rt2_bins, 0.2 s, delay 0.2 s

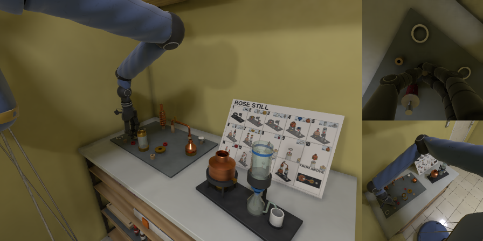R 665 159 39, 5 2 -100, 89 46 5, 0, tips 0 -12 177, 15 9 178, -15 10 178. Base. Camera 102 -747 535, 68 62 -38, 65 -75 -5

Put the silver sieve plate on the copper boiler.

0 128 128 130 128 128 128 254 128 129 128 128 128 128 128 128 128 128 128 128
